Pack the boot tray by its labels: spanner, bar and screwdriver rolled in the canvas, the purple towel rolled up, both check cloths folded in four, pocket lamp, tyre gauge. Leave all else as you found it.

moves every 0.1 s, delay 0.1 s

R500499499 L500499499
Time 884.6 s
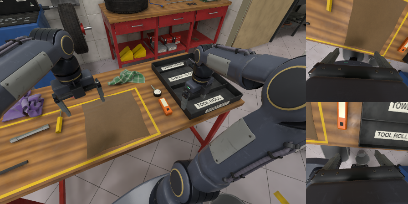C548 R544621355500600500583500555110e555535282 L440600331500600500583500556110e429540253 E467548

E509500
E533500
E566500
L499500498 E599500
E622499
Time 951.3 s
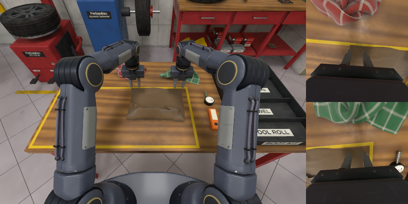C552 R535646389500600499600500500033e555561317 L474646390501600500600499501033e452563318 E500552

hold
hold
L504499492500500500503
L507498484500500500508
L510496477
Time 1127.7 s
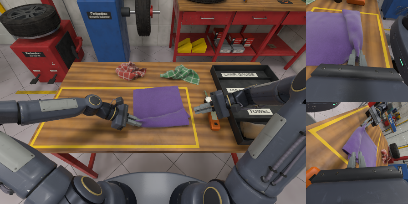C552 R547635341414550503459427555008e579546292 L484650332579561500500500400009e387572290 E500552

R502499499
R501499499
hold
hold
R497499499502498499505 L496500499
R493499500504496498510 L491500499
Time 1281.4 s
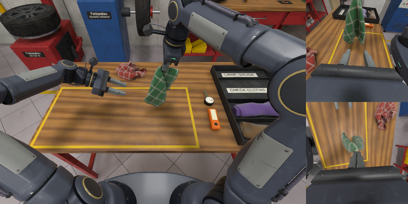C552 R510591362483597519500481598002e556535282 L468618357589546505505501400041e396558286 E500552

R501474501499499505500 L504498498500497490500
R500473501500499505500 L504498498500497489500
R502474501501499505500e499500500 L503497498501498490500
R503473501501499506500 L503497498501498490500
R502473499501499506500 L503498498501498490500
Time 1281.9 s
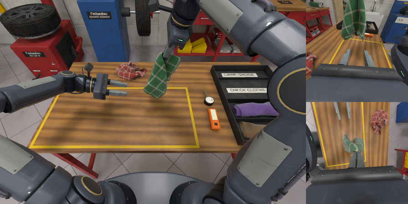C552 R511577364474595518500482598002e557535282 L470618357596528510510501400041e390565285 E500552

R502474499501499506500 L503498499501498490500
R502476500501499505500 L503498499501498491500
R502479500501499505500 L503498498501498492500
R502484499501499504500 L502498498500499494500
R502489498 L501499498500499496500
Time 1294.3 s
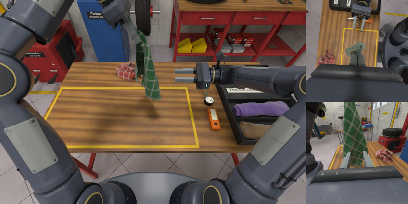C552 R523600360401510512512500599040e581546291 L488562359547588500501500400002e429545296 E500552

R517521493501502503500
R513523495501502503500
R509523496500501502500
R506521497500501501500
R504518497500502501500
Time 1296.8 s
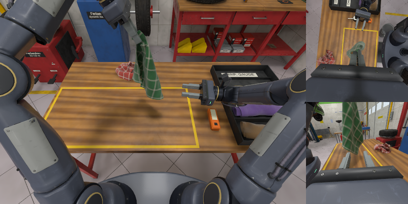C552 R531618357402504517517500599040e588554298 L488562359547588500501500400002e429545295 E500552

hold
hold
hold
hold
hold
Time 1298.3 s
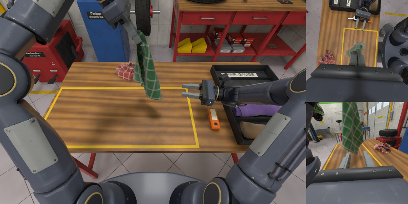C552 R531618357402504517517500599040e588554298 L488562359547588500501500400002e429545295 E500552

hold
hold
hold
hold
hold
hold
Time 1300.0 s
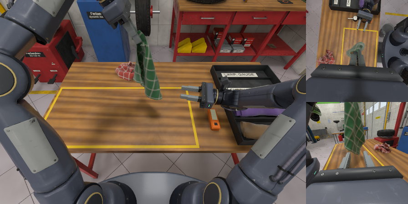C552 R530617354402504521521500598040e587551294 L488562359547588500501500400002e429545295 E500552

R488497478500508500505
R488497480500507500500
R488496481500507500505
R486496484500508500500
R483497490500509500504
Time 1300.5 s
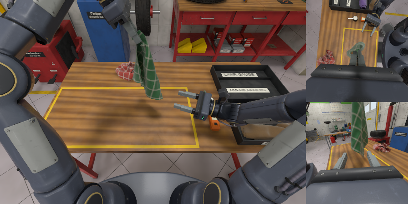C552 R523616342407503536536500593062e586545284 L488562359547588500501500400002e429545296 E500552

R480499497500509500500
R479500501500509500504
R481500504500508500500
R483500505500506500500e484497510
R485500505500505500500e469493513
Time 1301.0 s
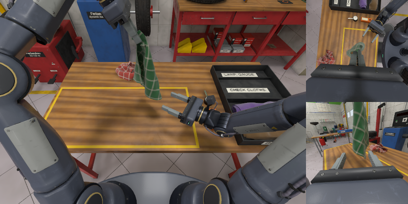C552 R512615341414503552552500586070e583543283 L488562359547588500501500400002e429545296 E500552

R483499507e468494513
R480499510e475498512
R481500512e478500512
R483500511e484501511
R487499508e491501508
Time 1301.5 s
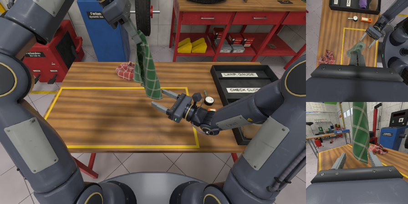C552 R503616346417503555555500583070e568541290 L488562359547588500501500400002e429545296 E500552

R491500505
R495499502
hold
hold
hold
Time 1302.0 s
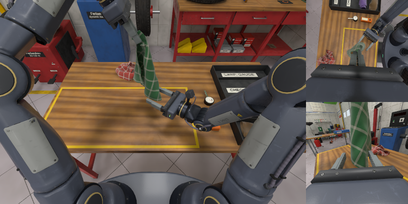C552 R498616349417503555555500583070e566541292 L488562359547588500501500400002e429545296 E500552

hold
hold
hold
hold
hold
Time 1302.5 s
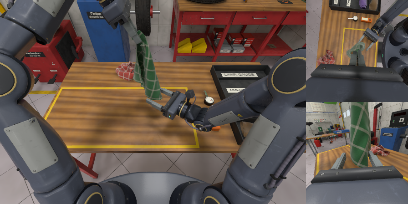C552 R498616349417503555555500583070e566541292 L488562359547588500501500400002e429545296 E500552

hold
hold
hold
hold
hold
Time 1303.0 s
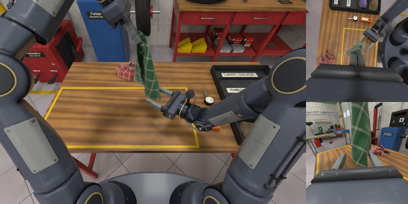C552 R498616349417503555555500583070e566541292 L488562359547588500501500400002e429545296 E500552

hold
hold
hold
hold
hold
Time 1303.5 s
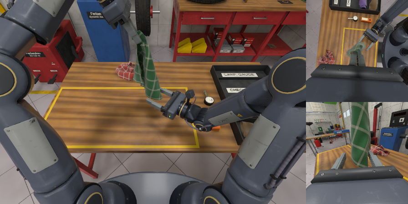C552 R498616349417503555555500583070e566541292 L488562359547588500501500400002e429545296 E500552

hold
hold
hold
hold
hold
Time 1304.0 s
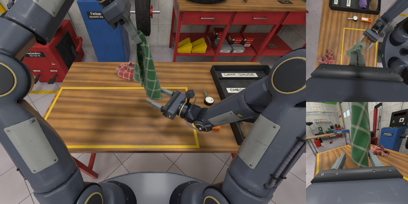C552 R498616349417503555555500583070e566541292 L488562359547588500501500400002e429545296 E500552

hold
hold
hold
hold
hold
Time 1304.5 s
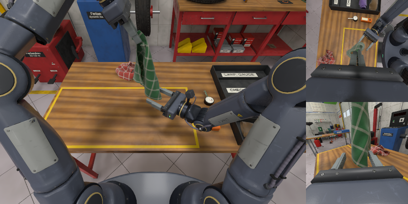C552 R498616349417503555555500583070e566541292 L488562359547588500501500400002e429545296 E500552

hold
R500500500500500500486
R499500501500500500472
R498500501
R498499500500500500460
R498499499
R498499499501500500490
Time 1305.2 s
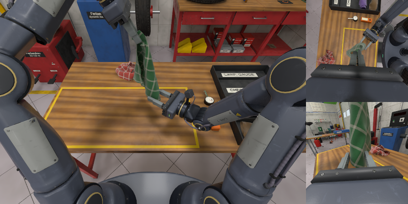C552 R498616349417503555555501583039e565542292 L488562359547588500501500400002e429545296 E500552

R498500500500500500490
R498499500500500500490
R498499500500500500490
hold
R500500500500500500491
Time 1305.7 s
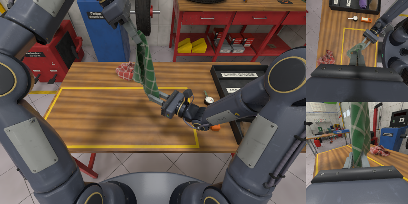C552 R497616350417503555555500583018e565542293 L488562359547588500501500400002e429545296 E500552

R500499500500500500491
R500499499500500500491
hold
R500499499501500500495
hold
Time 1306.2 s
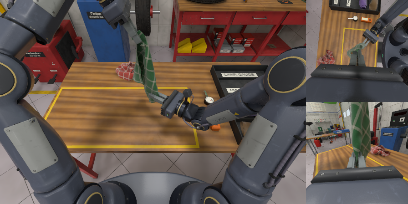C552 R496616350417504555555501583008e565542293 L488562359547588500501500400002e429545296 E500552

hold
hold
hold
hold
hold
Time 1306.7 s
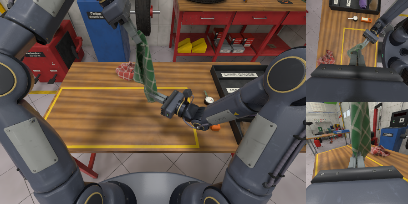C552 R496616350417503555555500583003e564542293 L488562359547588500501500400002e429545296 E500552

hold
hold
R503498500499499498500 L499499499
R507496503499497495500 L497499500501500499500
R511494506499496493500 L496500501502500499500
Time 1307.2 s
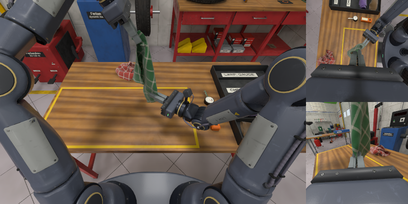C552 R497615350416504555555500584003e565541292 L488562359547588500501500400002e429545296 E500552

R514493508498495491500 L494500501502500499500
R515492509497494490500 L493500501502500498500
R514492509497494490500 L493500502503500498500
R514492508498494490500 L493501503503500499500
R514492508498494490500 L493501503502501499500
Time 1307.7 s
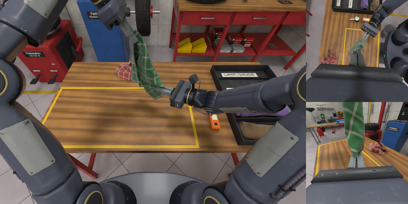C552 R504612355413520546546495589003e569538282 L484562361550587504501504400002e426544293 E500552

R513492509498495490500 L493501504503501498500
R511492509498494490500 L493501504503500498500
R511491509498494490500 L493502503502500498500
R511491509498495491500 L493502504502500498500
R510492508498495490500 L493503504502500498500
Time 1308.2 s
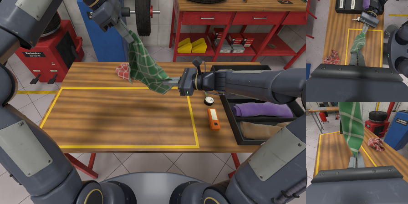C552 R511608360415539535534491594003e570536279 L481564363553585507500508400002e423544292 E500552

R510492508498495489500 L493504504501500498500
R510492509498496490500 L492505504501500498500
R510491509498496490500 L491508505500500498500
R509491508498496489500 L492509506500500497500
R508491508498496489500 L493510507500501497500
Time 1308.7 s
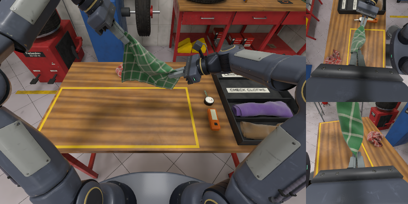C552 R517603366421556526524489596003e567536280 L476567366556583509501510401002e420545291 E500552

R509491508498496490500 L493511507500501498500
R509490509498496490500 L494512508501500498500
R508491509498496489500 L495512507501500497500
R506492509498496489500 L496512507
R505492509498497489500e485504514 L496513508500500498500
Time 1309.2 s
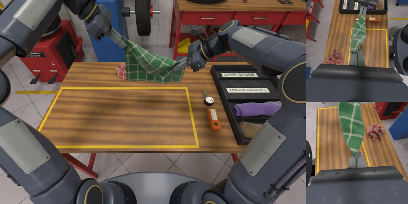C552 R522599371433572518514489598003e563537284 L473573371560579509500510401002e417548293 E500552

R505492510499497490500e484504513 L497513507500500497500
R504491509500497490500 L498513507500500497500
R504491509500497489500 L498514508500500498500
R504491510499497488500 L499515509500500498500
R505492510499498489500 L499516510501501498500
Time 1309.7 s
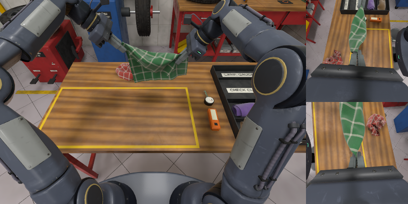C552 R525594377448585512506489599003e555539291 L471581376564577508501510400002e414551296 E500552

R504493509500498490500 L499515509501501498500
R504493507500498491500 L500513507500500498500
R503495504500499494500 L500510505
R502496502500499496500 L499507503500500499500
L500503501
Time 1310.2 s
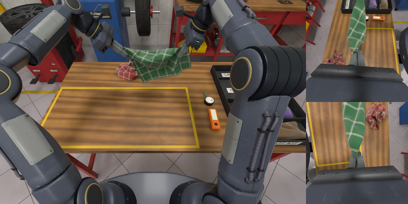C552 R527591381464593510501490599003e550543297 L471589381567574508500510400002e413555300 E500552

L500500500
R500500499500500500500
R500499499
hold
hold
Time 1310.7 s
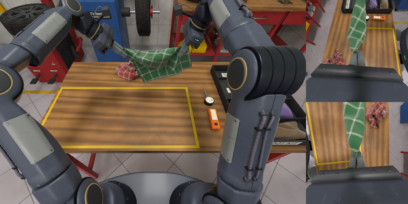C552 R527590382466593509500490599003e549543298 L470590381567574508500510400002e413556301 E500552

hold
R501499499
R502499498
hold
hold
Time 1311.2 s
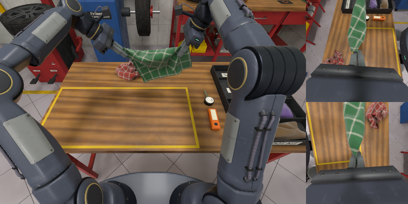C552 R527590382466593509500490599003e549543298 L470590381567574508500510400002e413556301 E500552

R500500499
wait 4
R501507501 L501507501
R501515503 L501515503
R501523504 L500522505
R501528504 L499526504
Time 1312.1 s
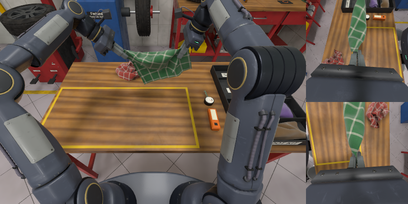C552 R527594383466593509500490599003e549544299 L471593382567574508500510400002e412557302 E500552

R501529502 L500528501
R500527499 L501527499
R500524493501500500500 L501525493502500500500
R500522487502500500500 L500522488503500500500
R500519481503500500500e501490484 L500519481503500500500
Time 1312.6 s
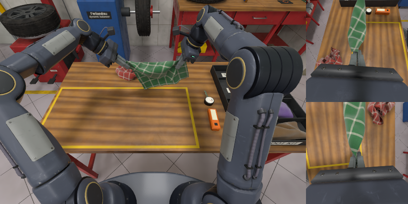C552 R527609383466593510500490599003e549544299 L471609383567574508500511401002e409560302 E500552

R501519477504500500500 L501519476503500500500
R502518476504500500500 L501519476503500500500
R502519476503500500500 L501520477503500500500
R501519477503500500500 L500519477503500500500
R500519476504500500500 L500518476504500500500
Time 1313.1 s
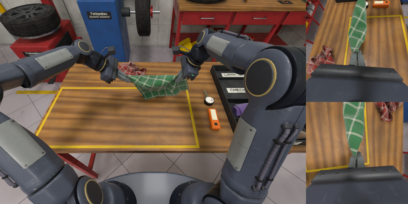C552 R528620372465593516500483599003e553538289 L471620372567573513501517401002e404556293 E500552

R500519476504500499500 L499519476504500501500
R500519477503500499500 L499520477504500501500
R500519479503500500500 L500519478504500500500
R500518479504500500500 L500519478503500500500
R501519478504500500500 L501520478503501500500
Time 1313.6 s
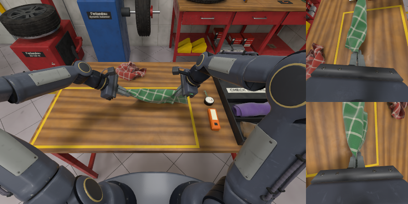C552 R527631360466591522500477597003e557535281 L471631359567572518501524403002e400554285 E500552

R501520477504499500500 L501520478504501500500
R501521477504499500500 L501520478504500500500
R501520477504500500500 L500519478504500500500
R501518481503500500500 L500518482504500500500
R500516484503500500500 L500516485503500500500
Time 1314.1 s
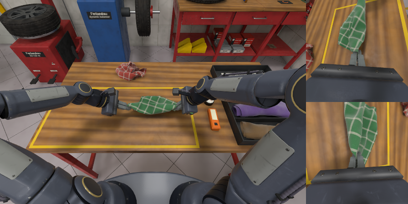C552 R528643348466589529500469595003e562534278 L471642348567571523500530405002e395556281 E500552

R499512489 L500512489502500500500
R500508491501500500500 L500508492502500500500
R500504495 L500504495
hold
L501499499
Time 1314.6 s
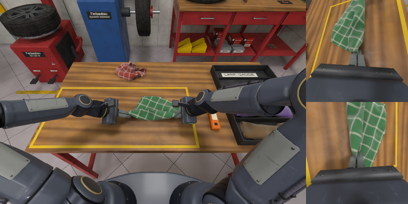C552 R527649343466589532500466594003e564535279 L471649342567570526501534406002e392559280 E500552

hold
hold
hold
R500493499499500500500e494497495 L500493499499500500500
R500485500498500500500 L501485500497500500500
R500478502496500500500 L501478500496500500500
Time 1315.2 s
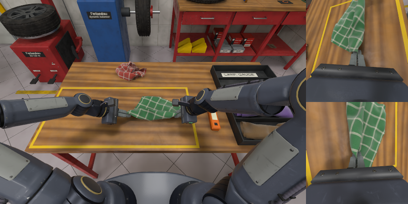C552 R527648342466589531500467594003e563534278 L471647342567570525501533406002e392558279 E500552

R501473503495500500500 L500474501495500500500
R502470502494500500500 L499472502494500500500
R502469502494500500500 L499471503494500500500
R501470503495500500500 L500471504495500500500
R500469504495500500500 L500469505495500500500
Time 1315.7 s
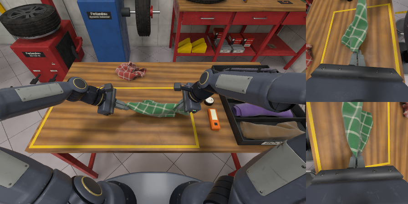C552 R528632344466592521500477597003e562532270 L470632344567572517501523403002e399550275 E500552

R499467505495500500500 L500467505495501500500
R499466506495500500500 L500465506495501500500
R500468507495500500500 L500467506495500500500
R501473508495500500500e491500506 L501472507496500500500
R500484511496500501500 L501484511496500499500
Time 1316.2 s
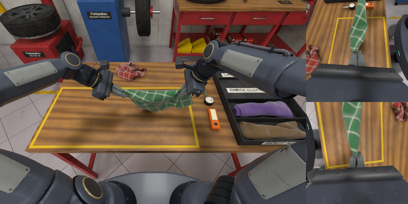C552 R527616347466593514500486599003e563532268 L470616347567574511500514401002e404545272 E500552

R499494515497500501500 L501495515496500499500
R501505521497500500500 L501505521497500500500
R501512525497500500500 L501510525498500500500
R501515526 L501514527498500500500
R501515524499500500500 L501515525
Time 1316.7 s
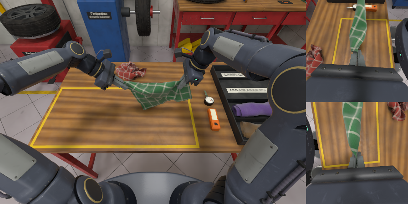C552 R528615359466594507500493600003e555534279 L470615359567574505500507400002e403551283 E500552

R501516522499500500500 L501517522499499500500
R500518521499500500500 L499519520499499500500
R500519520499500500500 L500520519499500500500
R501521519499500500500 L500521519499500500500
R501522519499500500500e491517525 L501520520499500500500
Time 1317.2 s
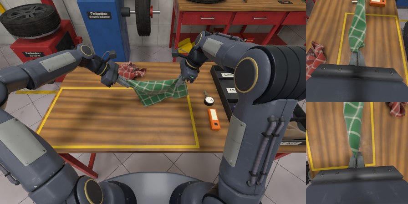C552 R528624370466594504500495600003e550541294 L470625370567574504500505400002e402561297 E500552

R500520519e491518525 L501519520
R500520520499500500500 L501519519499500500500
R500521519 L500519519
R500521519499500500500 L500521520499500501500
R500519519499500500500 L501520520498499501500
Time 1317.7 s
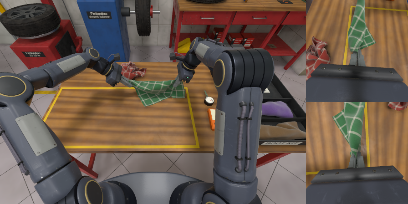C552 R527637382466594502499498600003e546551307 L470637382567574502500502400002e405571309 E500552

R500517517499500501500 L501518518
R500515514 L500515515499500500500
R501511510500500500500 L500512511
R500507507 L501507506
R500503503500501500500 L501503503
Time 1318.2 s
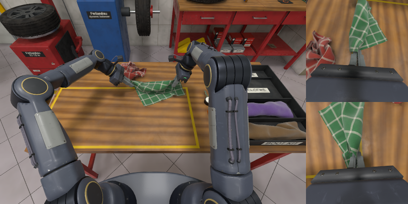C552 R527646391466594500499500600003e546561317 L470646391567574500500500400002e409581317 E500552

hold
R500499499500500500500 L500499499
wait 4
R501499499500500500527
hold
hold
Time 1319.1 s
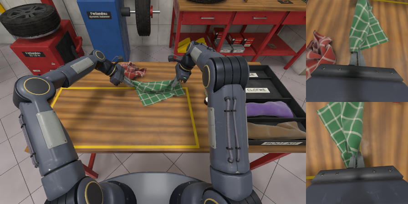C552 R527646391466594500500500600003e545562318 L470647392567574500500500400002e410582318 E500552

hold
hold
hold
R501495499
R503487500
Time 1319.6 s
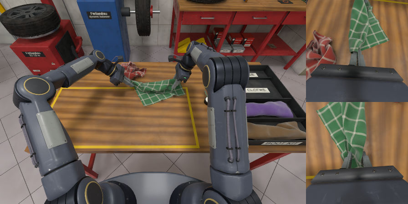C552 R527646391466594500500500600030e545562318 L470647392567574500500500400002e410582318 E500552

R504478499500500500504
R504472497
R499473494500501499500e495491492
R492481491499503497500
R483489486499505495500
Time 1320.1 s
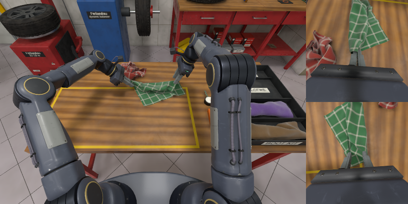C552 R528635391466594500501500600034e545558315 L470647392567574500500500400002e409582318 E500552

R478496482499507493500
R474499479498507493500
R473500479498507493500
R473500479498507493500
R473499478498507493500
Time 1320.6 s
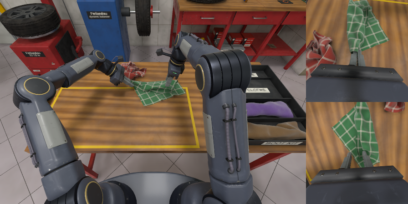C552 R516633381478598501513502599034e535551306 L471646392567574500500500400002e410582318 E500552

R474502479499507494500
R474505479499507494500e473499487
R476510481499507494500
R476514484499506494500
R477518485499506494500
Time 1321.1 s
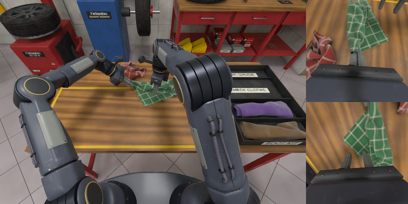C552 R501635371490599501527502596034e522549298 L471647392567574500500500400002e410582319 E500552

R478521488500506495500
R481523490500506496500
R488523493499504497500
R493521495500502498500
R497516498
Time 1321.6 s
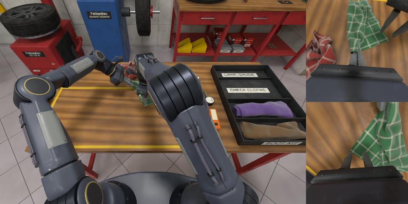C552 R491647365499600500537500593034e510555296 L471647392567574500500500400002e410582319 E500552

R499509499
hold
R501500499
hold
hold
R501501499
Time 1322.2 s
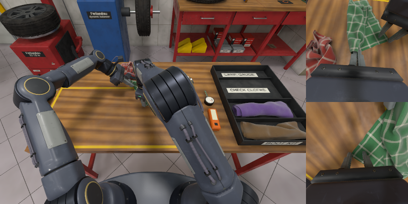C552 R489652364500600500537500593034e508557297 L471647392567574500500500400002e410582319 E500552

R501504499
R502505499
R502504500
hold
hold
